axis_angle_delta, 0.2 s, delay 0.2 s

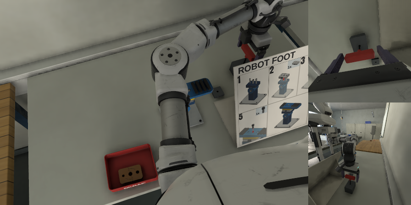R 557 -545 113, -1 0 -100, -95 32 1, 100. Base. Camera 246 33 785, 45 -23 -86, -57 -82 -8

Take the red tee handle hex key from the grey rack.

position: 0.0 0.0 -0.9; rotation: -0.98 -0.07 0.19 0.1; gripper: 6.0
base: 0.0 0.0 0.0
